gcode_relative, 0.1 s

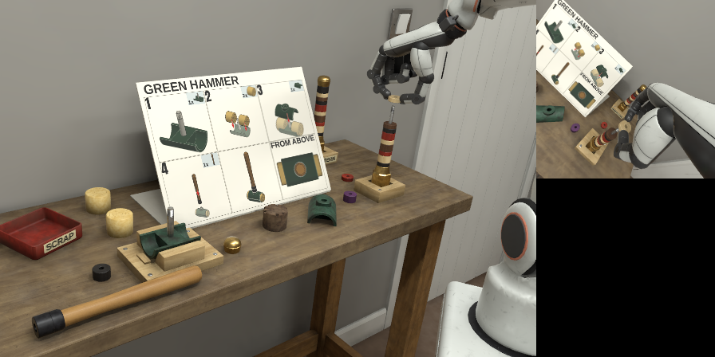R 368 -387 224, 4 -2 -100, 93 -36 4, 12, tips 25 42 155, 25 87 157, 9 64 91, -15 60 81, -31 59 74. Base. Camera 242 878 561, 28 -87 -41, -94 -34 7

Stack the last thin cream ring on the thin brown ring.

G91 G1 X0.0 Y0.0 Z0.0 A0.0 B0.0 C0.0 S0.0
